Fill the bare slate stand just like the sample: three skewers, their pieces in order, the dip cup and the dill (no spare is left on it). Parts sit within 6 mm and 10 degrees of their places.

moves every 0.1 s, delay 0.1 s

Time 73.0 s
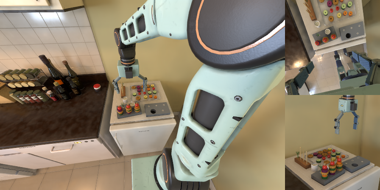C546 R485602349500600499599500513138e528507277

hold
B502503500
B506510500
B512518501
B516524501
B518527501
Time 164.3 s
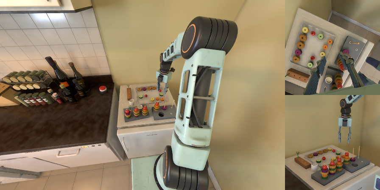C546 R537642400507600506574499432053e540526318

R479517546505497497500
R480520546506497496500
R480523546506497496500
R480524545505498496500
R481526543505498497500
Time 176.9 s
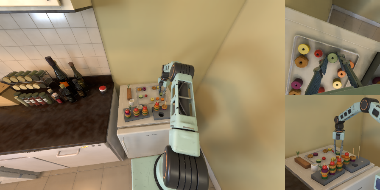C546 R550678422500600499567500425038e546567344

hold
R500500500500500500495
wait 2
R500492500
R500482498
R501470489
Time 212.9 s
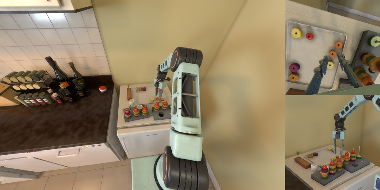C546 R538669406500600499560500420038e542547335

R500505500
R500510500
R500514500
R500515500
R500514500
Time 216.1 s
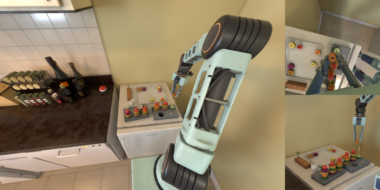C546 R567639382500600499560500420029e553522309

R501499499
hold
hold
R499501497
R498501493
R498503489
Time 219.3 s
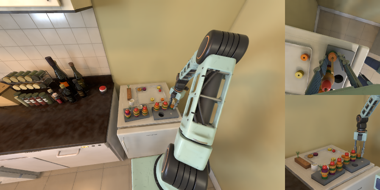C546 R566668376500600499560500420039e556531319

R500484500e501492490
R500471500
R501461500
R500458500
R498461501
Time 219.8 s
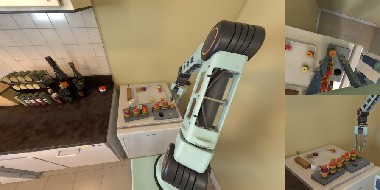C546 R566651376500600500560500420039e554523310

R492469507500500499500
R485478514501499498500
R474487522502498497500
R466494529503498496500
R462501533503498496500
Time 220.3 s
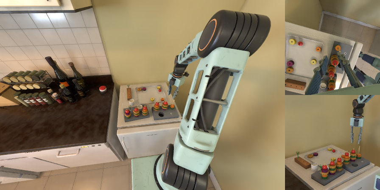C546 R555640385504600503562500421039e546521310

R461506534504498496515
R461509534504497495500
R462510533505497495500
R462512533505497495500
R462513533505497495500
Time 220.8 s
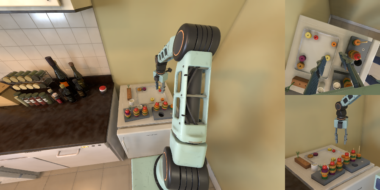C546 R532646405514598511566499425054e534529322

R462515533506497495500
R463516532506497495500e474523519
R463516531505497495500e474526519
R463517532505497495500e472529519
R463519533506497495500
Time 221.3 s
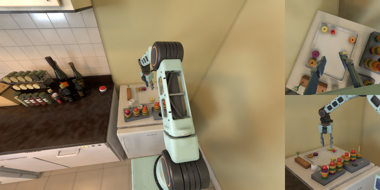C546 R511655423522595520570499429054e519544333

R464520532506497496500
R465520530505497496500
R469519528505498496500
R474518523504498498500
R481515517503498499500
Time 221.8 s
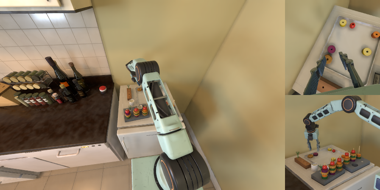C546 R495665436527592527572499431054e505566340

R489511512502499499500
R494509507
R497505503
hold
hold
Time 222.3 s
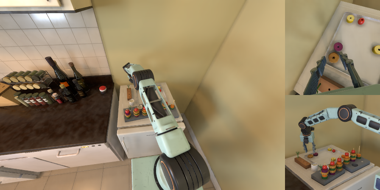C546 R492669440528592529573499432054e502574342

hold
R501503500
R501506500
R500510500
R500513501
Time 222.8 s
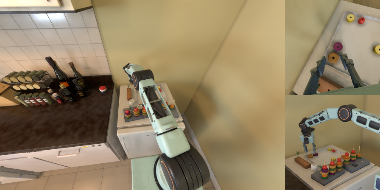C546 R492671439528592529573499432054e502575342

R500515501
R500514500
R500511499
R500506500
R500503500
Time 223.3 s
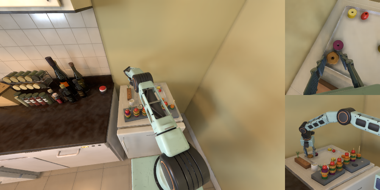C546 R492677439528592529573499432054e502579343

hold
R500500500500500500486
hold
hold
hold
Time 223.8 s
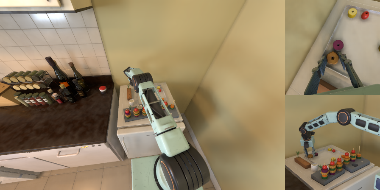C546 R492678440528591529573499432046e502579343

hold
hold
R500500500500500500493
R500500500500500500504
hold
hold
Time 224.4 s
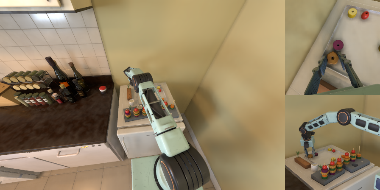C546 R492678439528592529573499432045e502579343

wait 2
R500494500
R501486499
R507478494
R516474487500501500500
R525474480500502500500
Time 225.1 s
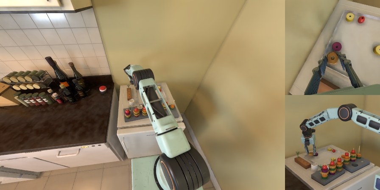C546 R495669437528591530573500431045e503568341

R532475474499503500500
R535478471499503500500
R536480471499503500500e520460483
R537482470499503500500
R537483470499503500500
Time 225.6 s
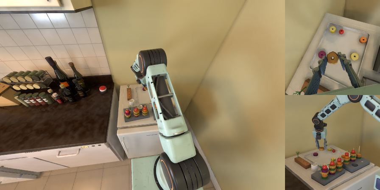C546 R516656420529591529569501428045e513543331

R537484470499503499500
R538485470499503499500
R538486470499504500500
R538486469499504500500
R539486469499503500500
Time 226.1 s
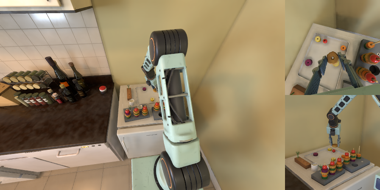C546 R537648403531591527565500424045e521528319

R539487469499503500500
R538488469499503500500
R538488470499503499500
R537488471499502499500
R534489473500502500500
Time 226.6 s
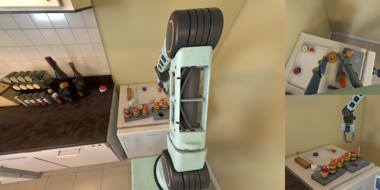C546 R558641387532591525562500421045e529518306

R528492477500502500500
R522494482499502500500
R515496488
R510497493
R504499496
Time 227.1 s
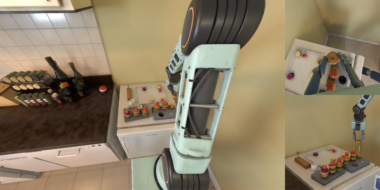C546 R567638380532592524560500420045e533514299

hold
hold
hold
R499500498
R498501495
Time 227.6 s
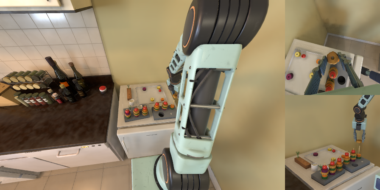C546 R567639379532592524560500420045e533514299

R497503493
R496505492
R497507493
R498507496
R499508498
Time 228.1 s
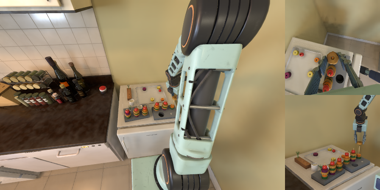C546 R565641376532592524560500420045e532514298

R500509499
R500510500
R500511500
R500515500
R500519500e499508514
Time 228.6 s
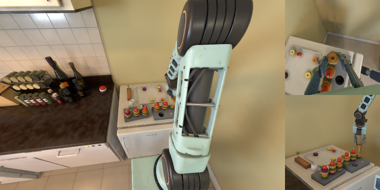C546 R565648375532592523560499420045e531516303

R500522501e497510516
R501524500e494511518
R500523500e492511517
R500520500e492511515
R500515500e493509512
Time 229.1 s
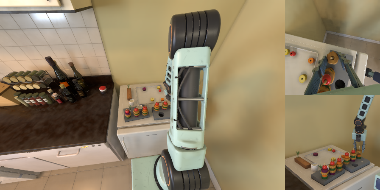C546 R565661375532592523560499420045e528522312

R500511500e495506508
Re497503504
hold
hold
R500501500500500500514
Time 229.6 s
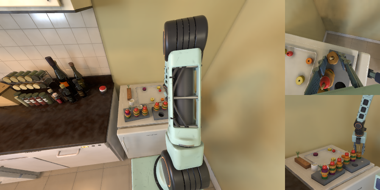C546 R566662375532592524560500420045e526524314

R500501500500500500511
R500501500
hold
hold
hold
R500493500
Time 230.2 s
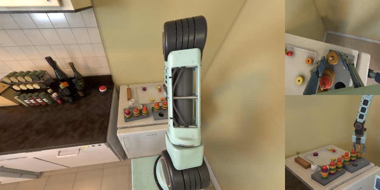C546 R566662375532592524560499420056e526524315

R500484500
R500472500
R499464500
R496462504500499500500
R492465508499498501500
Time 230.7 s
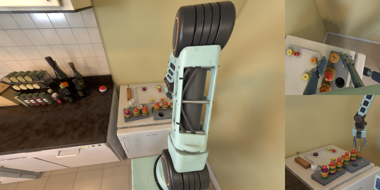C546 R565647376532592524561500420056e531516303

R485473517499497501500
R478481526499497501493e503501502
R471491533499496501500
R468499537499495501500
R466506538498494502500
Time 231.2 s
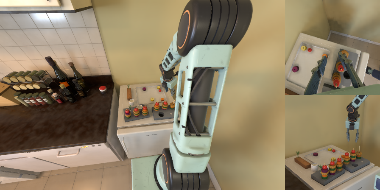C546 R552638391529593524566499425049e531517305

R466510537499494502500
R467512537499494502500
R467514537499494502500
R468517536499494502500
R468518535499494502500
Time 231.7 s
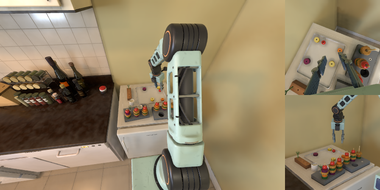C546 R534646410523595523574499432049e528530322

R468519535499494502500
R469520535500494502500
R469521535500494501500
R469522534499494501500
R471524533499495501500
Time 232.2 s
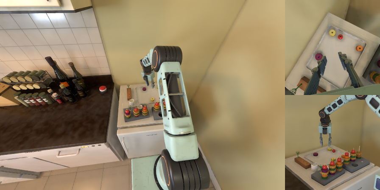C546 R516657429518596522581499441049e522550337

R474523530500496501500
R479520524501496501500
R484517518501497501500
R490513512
R494509506
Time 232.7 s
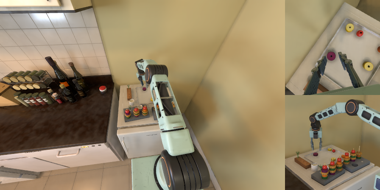C546 R506668441515596522584499445049e517571345

R498504503
hold
hold
hold
hold
